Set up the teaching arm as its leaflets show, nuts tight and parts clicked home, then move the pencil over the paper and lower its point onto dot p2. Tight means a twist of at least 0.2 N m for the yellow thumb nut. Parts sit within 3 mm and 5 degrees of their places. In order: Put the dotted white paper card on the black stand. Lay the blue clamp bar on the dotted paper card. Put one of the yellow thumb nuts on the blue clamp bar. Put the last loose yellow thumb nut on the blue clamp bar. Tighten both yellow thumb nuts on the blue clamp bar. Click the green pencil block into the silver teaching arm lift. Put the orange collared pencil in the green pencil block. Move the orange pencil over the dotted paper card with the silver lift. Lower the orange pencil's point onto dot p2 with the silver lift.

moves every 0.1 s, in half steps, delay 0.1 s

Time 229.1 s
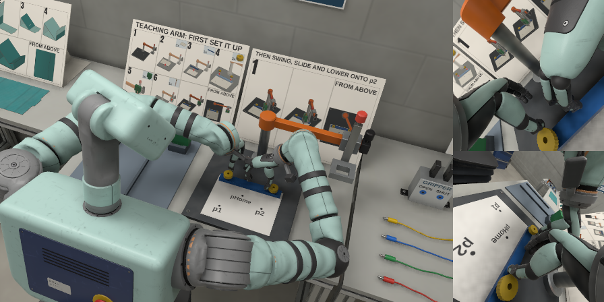C544 R541722447500600500408500540040t523515604i517567606m504567605e575704373 L524721463500600500463500407043t509488604i517433605m504432605e441664455

R533498486t492496500 L487504455t493521496
R523498471t492491501 L474504461t497526497
R508496461t497487501 L465506472t498533498
R488494461t501487501e502510482 L463506488t498536499
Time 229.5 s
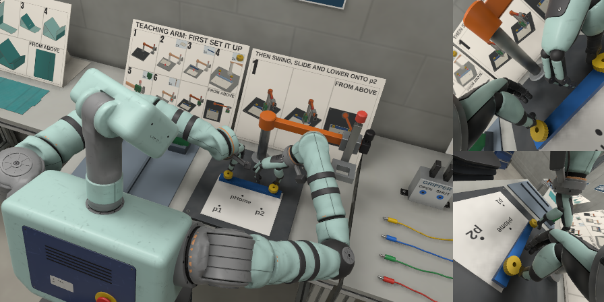C544 R547722446500600500408500540036t506519603i517567606m504567605e577703371 L523721459501600500462501407026t507472601i517433605m504432605e442663455

R471492471t508490501 L466508502t499536500
R461494488t512497501 L483508514t504532500
R460496506t514506501 L505500528t510506500
R470498523t508512500 L519498524t507491502
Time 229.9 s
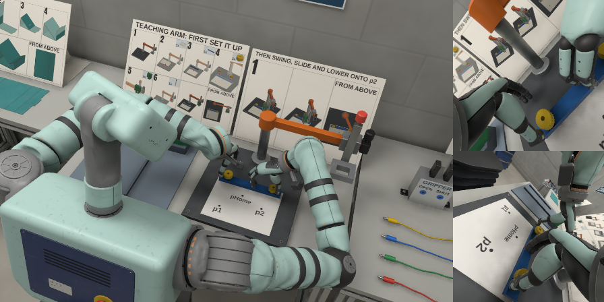C544 R542722441500600501408500540056t513498604i517567606m504567605e577704367 L519722461500600500462500408058t507503602i517433605m504432605e437663458

R486498534t502513500 L526500515t506485503
R507498531t497512500 L528500497t511482503
R524500520t494506500 L526500477t515484502
R532498501t495503500 L512500461t516489501
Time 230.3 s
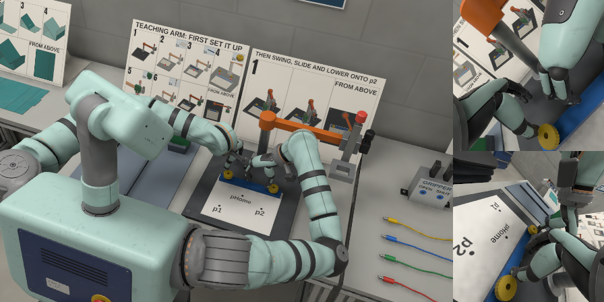C544 R541722448500600500408500540041t518514604i517567606m504567605e575704374 L523722463500600500461500408043t504488603i517433605m504432605e441665456

R533496484t495499500 L495498456t513498500
R521496472t497493501 L477496468t506504501
R508496465t500489502 L466496486t502508501
R488496467t506487502e500508480 L466496506t498509501
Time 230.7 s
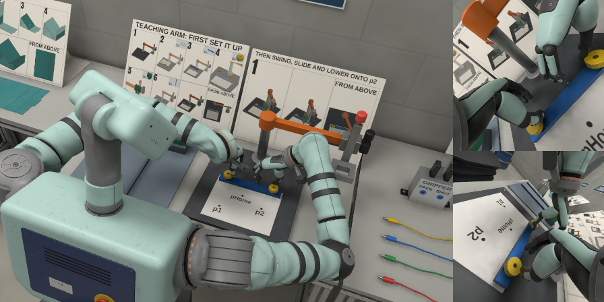C544 R547722445500600501408499540035t504520603i517567606m504567605e577703371 L522722457501600500462501408034t523479603i517433605m504432605e442664455

R473498473t511490502 L472496519t495510501
R461496488t514498501 L483496532t490509501
R456496507t513504501 L496498537t486506501
R467496526t508509500 L508498533t482501502
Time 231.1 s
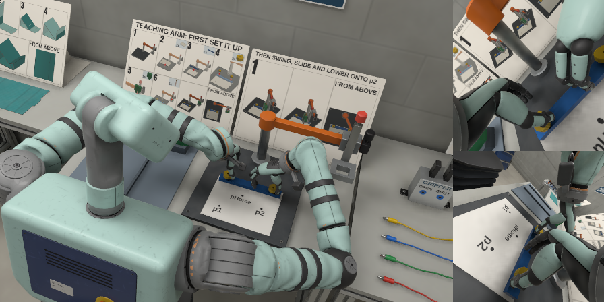C544 R543722441500600501408500540054t513500604i517567606m504567605e577704368 L520722460501600500462500407050t533495603i517433605m504432605e438664457

R484498534t503511500 L518498522t479494502
R503498530t499511500 L518498500t478492502
R520498520t492509500 L514500478t481494500
R530498503t491504500 L503498468t482496499
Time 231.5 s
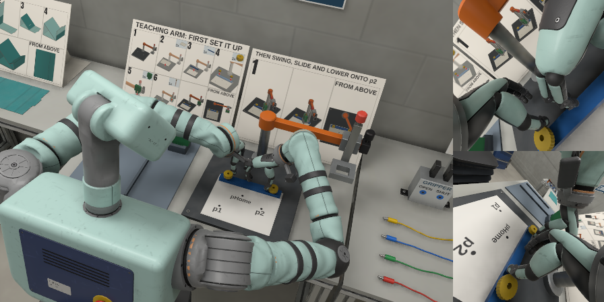C544 R541722447500600500408500540040t524514604i517567606m504567605e575704373 L524722462501600500463500407044t519489605i517433605m504432605e441665455

R533498486t490498500 L490498465t484499498
R523498473t491492501 L475498473t486505499
R510498465t494484502 L464498482t487514500
R492498465t499478504e502510480 L462498498t485522501
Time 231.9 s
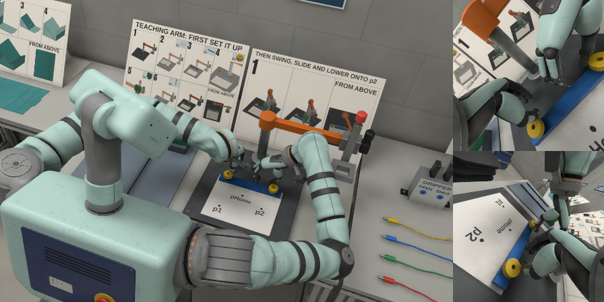C544 R547722446499600500408499540025t508530601i517567606m504567605e576702371 L523722458501600500463500407024t516469601i517433605m504432605e442664455

R477498468t503474504 L465500512t482529501
R466498482t508472504 L482502518t485535501
R467498495t516475503 L507498523t499521500
R479498510t523480503 L522496518t510501501
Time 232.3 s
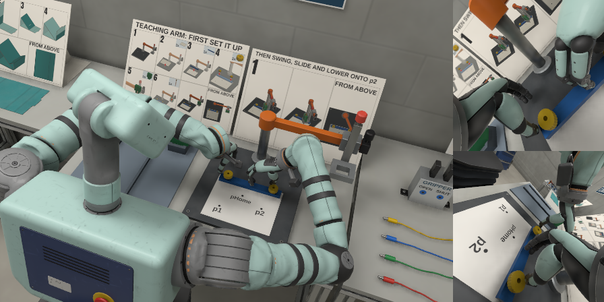C544 R541722443500600501408500539041t491513601i517567606m504567605e577704369 L518722462501600500462500407049t499495603i517433605m504432605e437664458

R490498519t527486503 L529496505t512493502
R506498519t528491502 L525496489t511492502
R520500514t529495501 L519498474t513495502
R530500499t526497499 L506498463t513500501
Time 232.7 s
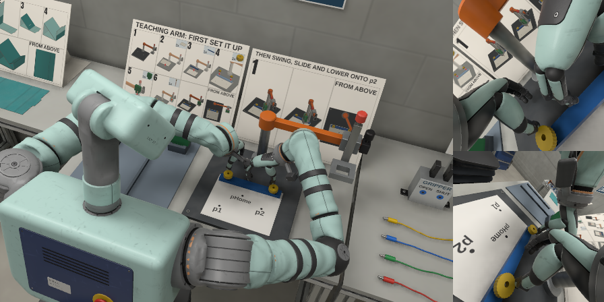C544 R541721448500600500408500539051t507503604i517567606m504567605e575703374 L523722463500600500462500408040t506485604i517433605m504432605e441665455

R536500482t522499499 L491498457t511505501e504490498
R538498462t520498498 L471498453t506510501
R531496450t516501499e512504461 L457496456t500512501
R515494468t499505500 L465496476t498509500
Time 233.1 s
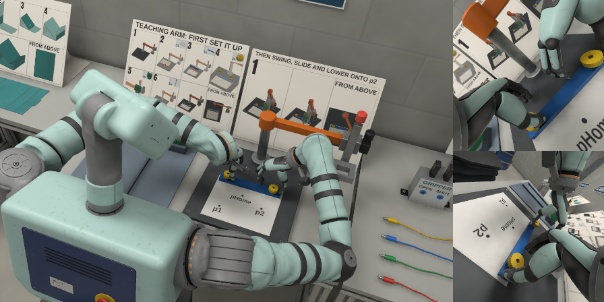C544 R550722443500600501408499540052t529503603i517567606m504567605e577702370 L521722454501600500462501408041t519486605i517433605m504432605e442663455

Rt485507502 L485498494t495502500
Rt483506501 Lt495499500
Rt487505501 Lt495498500
hold
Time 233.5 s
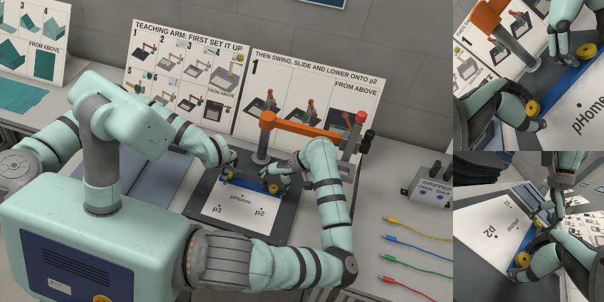C544 R551722441500600500408500540045t516509605i517567606m504567605e578703366 L518722453501600500462500408045t514490605i517433605m504432605e440662456

Lt499499500
R496496496
R498496496 L496496498
L498496498
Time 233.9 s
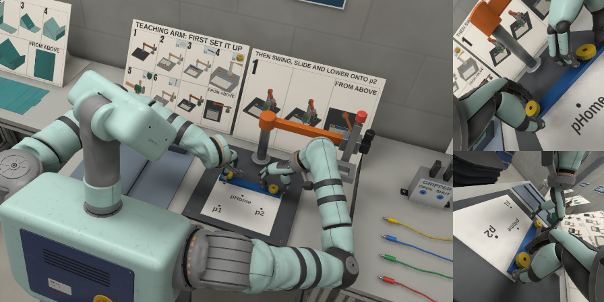C544 R551722441500600500408500540043t513511605i517567606m504567605e578703366 L518722452501600500462500408044t513489605i517433605m504432605e440662456

hold
hold
hold
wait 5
L493500525
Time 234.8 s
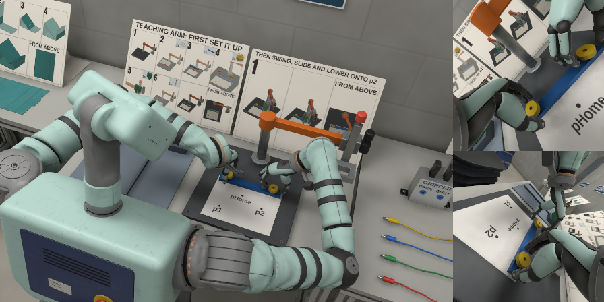C544 R551722441500600500408500540043t513511605i517567606m504567605e578703366 L518722452501600500462500408044t513489605i517433605m504432605e440662456

L489500551502502502500
L497500551
L510498541
L525498526t502491500
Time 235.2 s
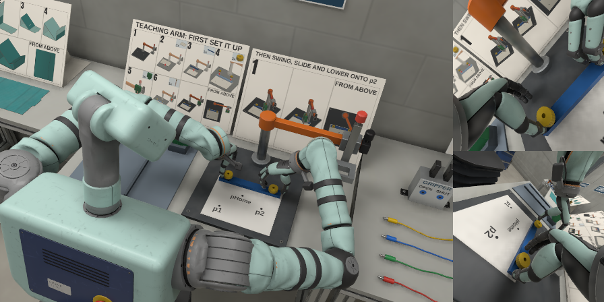C544 R551722441500600500408500540043t513511605i517567606m504567605e578703366 L518722461499600501461501408050t510496604i517433605m504432605e437663458

L531498509t505491500
L529498489t506493500
L519496472
L502496466t503501500
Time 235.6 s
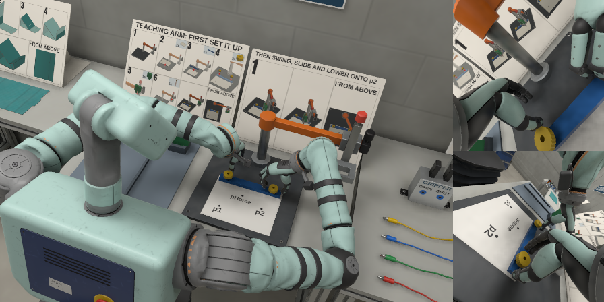C544 R551722441500600500408500540043t513511605i517567606m504567605e578703366 L524723463499600501461500408039t513485604i517433605m504432605e441665455

L486496465t501504500
L473498475t499507500
L464498488t495510501
L464498506t492511501
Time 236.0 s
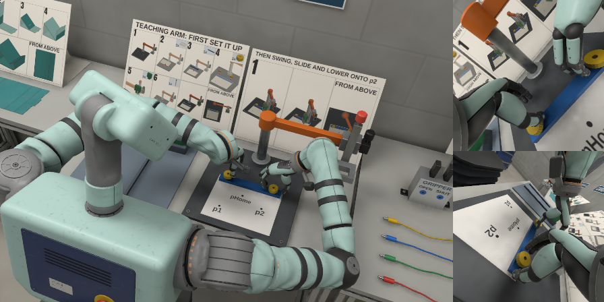C544 R551722441500600500408500540043t513511605i517567606m504567605e578703366 L522722457500600501461501408037t522482604i517433605m504432605e442664455

L470500523t488509500
L486500536t486503500
L504498538t489494500
L519498530t492489500
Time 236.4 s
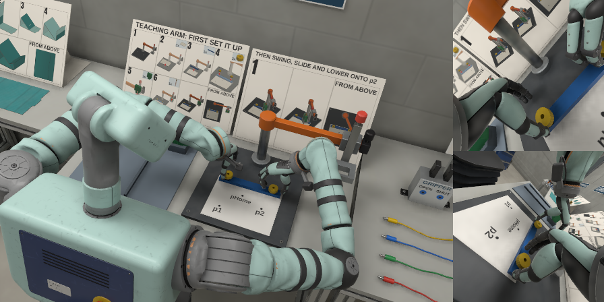C544 R551721441500600500408500540043t513511605i517567606m504567605e578703366 L518722461500600501461501408056t511501604i517433605m504432605e437664457

L531500511t499488500
L529498489t502488500
L519496474t505493500
L502494466t507498500
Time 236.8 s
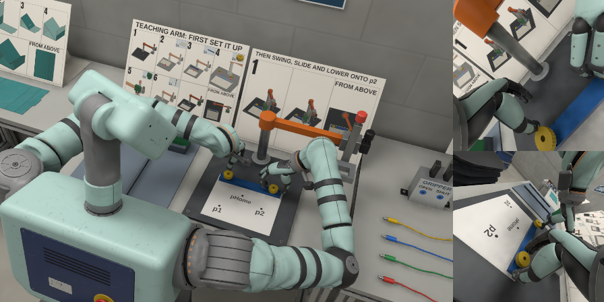C544 R551722441500600500408500540043t513511605i517567606m504567605e578703366 L524723463499600501461500408039t505485603i517433605m504432605e441665455

L488496463t507503501
R496496498 L475498471t506509502
L466500482t503516503
L464500500t497523503
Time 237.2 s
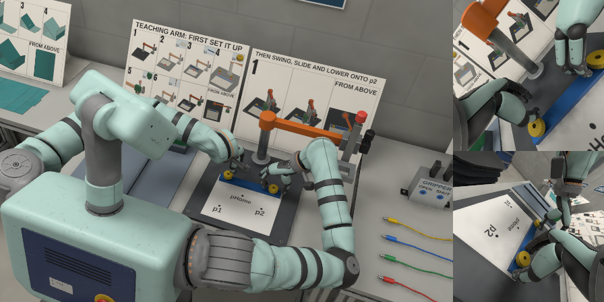C544 R551722441500600500408500540043t513511605i517567606m504567605e578703366 L522722458500600501461501408024t520470601i517433605m504432605e442664455

L467502516t492529503
L480502524t486533503
L495504527t481535502
L510506517t480534500
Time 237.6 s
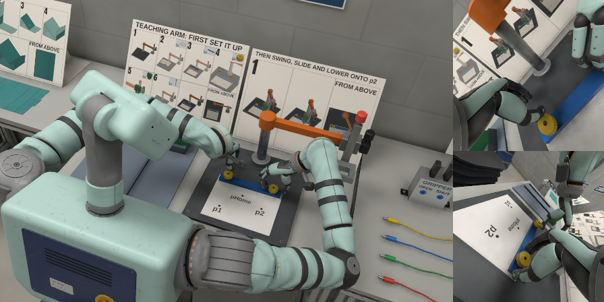C544 R551722441500600500408500540043t513511605i517567606m504567605e578703366 L519721462500600501462501408032t524478603i517433605m504432605e438664457

L522506502500502500500t483530497
L526502483t491522496
L521500470t499516497
L506498459t506514498
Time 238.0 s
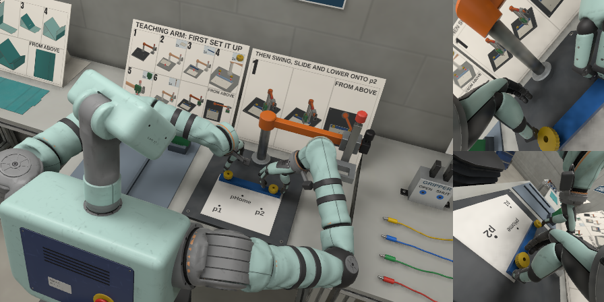C544 R551722441500600500408500540043t513511605i517567606m504567605e578703366 L523722464499600501461500408050t496495602i517433605m504432605e441665455

L491496453t514514500
L480498460t519515501
L475498476t523510502
L474498505t514492502
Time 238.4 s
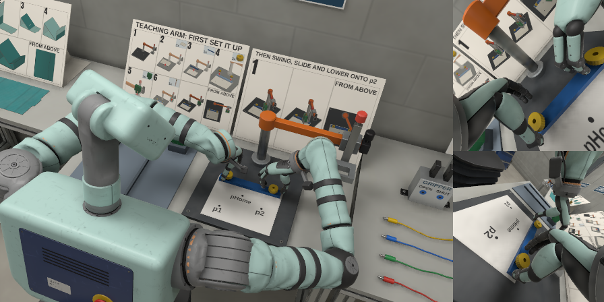C544 R551722440500600500408500540043t513511605i517567606m504567605e578703366 L521722457500600501460501408061t505506602i517433605m504432605e441665455

L476500525t505485503e479496510
L489498533t501484502
L505496530t499488501
L520498522t501485501
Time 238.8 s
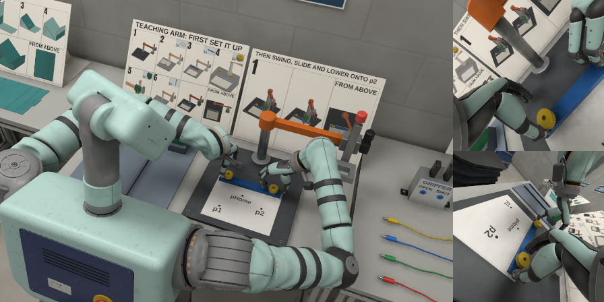C544 R551722441500600500408500540043t513511605i517567606m504567605e578702366 L518722462500600501461501408055t510500604i517433605m504432605e437664457

L531498511t505486500
L529498491t507489500
L521498474t506495500
L502496466t503500500
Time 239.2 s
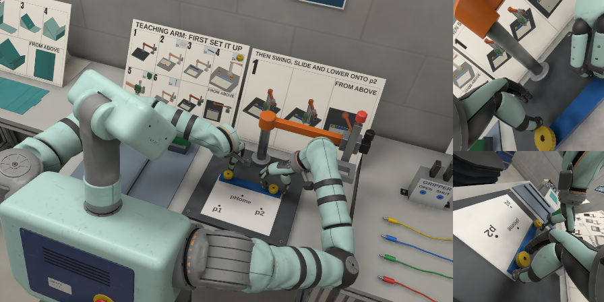C544 R551722441500600500408500540043t513511605i517567606m504567605e578703366 L524723463499600501461500408039t513484604i517433605m504432605e441665455

L486494465t501503501
L473496477t498507501
L464498488t495511501
L466498506t491512501
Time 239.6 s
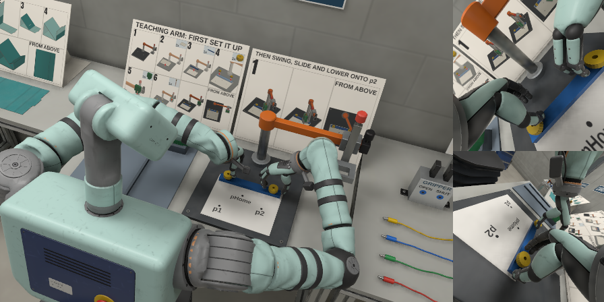C544 R551722441500600500408500540043t513511605i517567606m504567605e578702366 L522722457500600501461501408036t522481604i517433605m504432605e442664455

L470498523t490511500
L484498536t489504500
L504498540t488494500
L521498530t490489500
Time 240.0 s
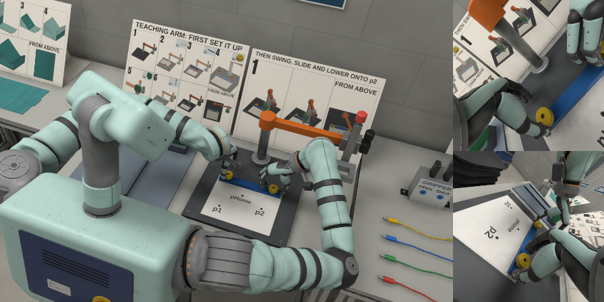C544 R551721441500600500408500540043t513511605i517567606m504567605e578703366 L518722461500600501461501408057t512502604i517433605m504432605e437664457

L532500513t497486500
L529498491t502488500
L519496474t506491500
L502494466t508497500
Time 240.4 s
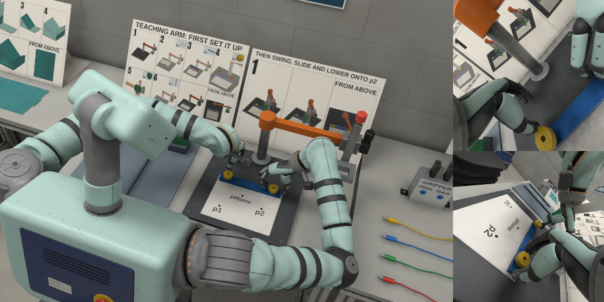C544 R551722441500600500408500540043t513511605i517567606m504567605e578703366 L524723463499600501461500408040t504485603i517433605m504432605e441665455

L488496463t508502501
L475498471t507509502
L466500484t503517503
L466500500t498524503
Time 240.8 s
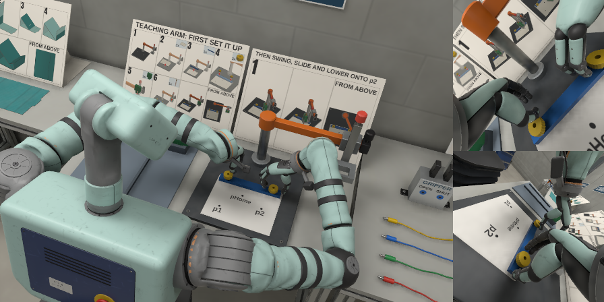C544 R551722441500600500408500540043t513511605i517567606m504567605e578702366 L522722458500600501461501408023t519469601i517433605m504432605e441664455

L469500513t493530504
L480502524t491534503
L497504526t487537502
L512506517t485535500
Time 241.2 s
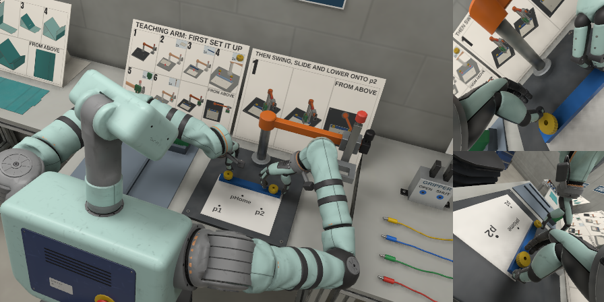C544 R551722441500600500408500540043t513511605i517567606m504567605e578702366 L519721462500600501462501408033t523478603i517433605m504432605e437664457

L525506503t484530497
L526504483t489524496
L519502468t495519496
L503500457t503518497
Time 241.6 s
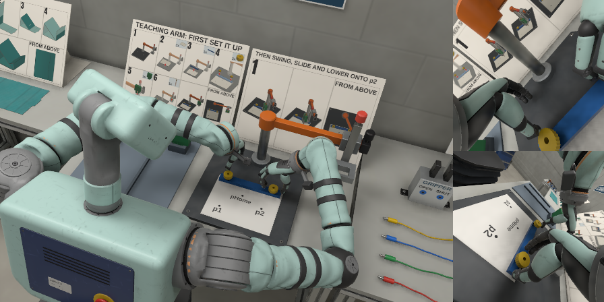C544 R551722441500600500408500540043t513511605i517567606m504567605e578703366 L524722464499600501461500408047t500492603i517433605m504432605e441665455

L489500449t510519498
L472500443t515522499
L459502440t516525500
L473502457t520520501
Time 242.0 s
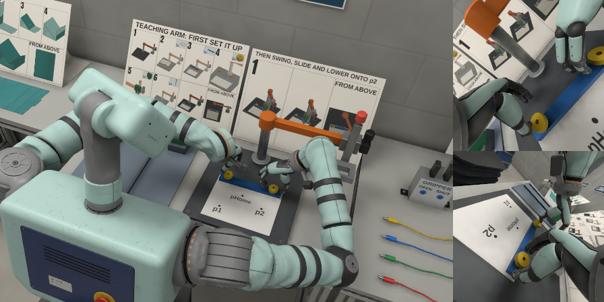C544 R551722441500600500408500540043t513511605i517567606m504567605e578702366 L520722456500600500460500408047t498492602i517433605m504432605e441664456

Lt511495501
Lt503488502
L496500504t500488502
hold
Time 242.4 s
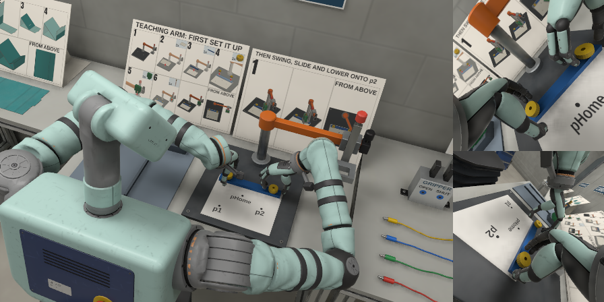C544 R551722441500600500408500540043t513511605i517567606m504567605e578703366 L518722453500600501461501408049t514494603i517433605m504432605e440663456

Lt499496501
L493496511
L488498537498498500500
L491498551
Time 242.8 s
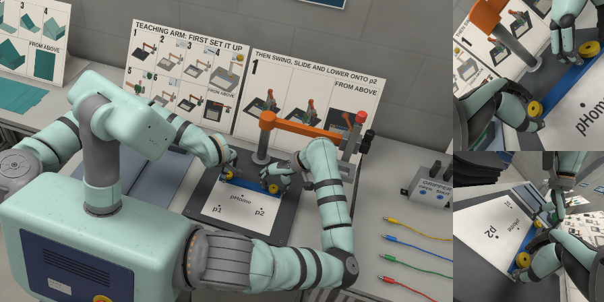C544 R551722441500600500408500540043t513511605i517567606m504567605e578702366 L517722455500600501461501408044t513489605i517433605m504432605e439664457

L505498546
L518496534
L528496517t503494500
L528496497
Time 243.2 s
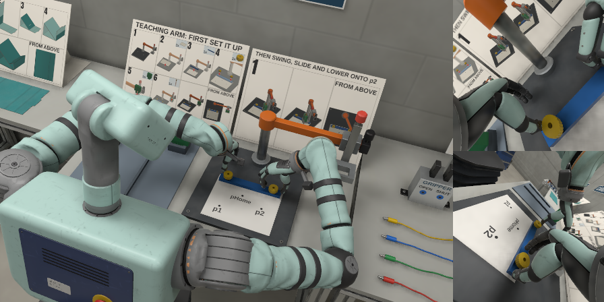C544 R551722441500600500408500540043t513511605i517567606m504567605e578703366 L520722464499600500462499407045t511490605i517433605m504432605e437665457

L522496480
L509496469t502500500e519494490
L494498464t502503500
L480500468t501507500
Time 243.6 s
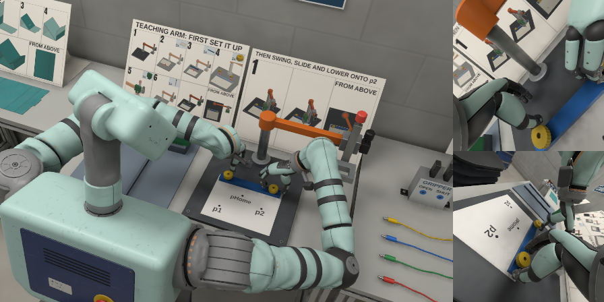C544 R551722441500600500408500540043t513511605i517567606m504567605e578703366 L524722461500600500462500407034t514480604i517433605m504432605e442665455

L469500475t499513501
L463500490t494519502
L463500510t491523502
L473500525t486525502
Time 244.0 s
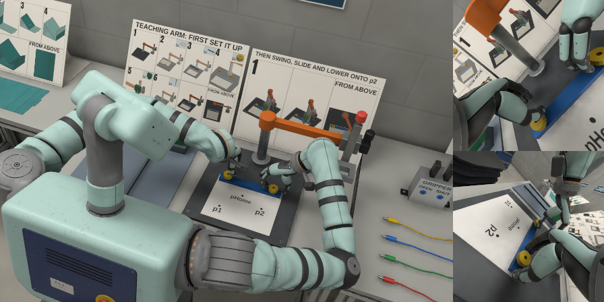C544 R552722441499600500408499540043t513511605i517567606m504567605e578703366 L520722458500600500462500407031t529477602i517433605m504432605e440663456

L485502532t481524501
L497502528t475521500
L510502519t471516500
L514500502t468510500
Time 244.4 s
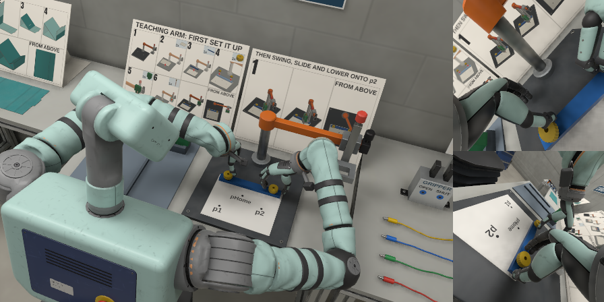C544 R551722441500600500408500540043t513511605i517567606m504567605e578703366 L521722463500600499464499407051t533496602i517433605m504432605e438664457

L513500487t469504499
L503500474t472500498
L488500467t474499497
L475500471t474497496
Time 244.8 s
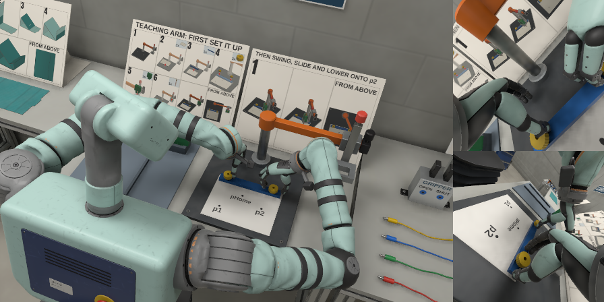C544 R551722441500600500408500540043t513511605i517567606m504567605e578703366 L524722460500600499464499407051t516497604i517433605m504432605e442665454

L464498482t476497496
L462498502t482491496
L472498517t501492500
L487498526t515495503
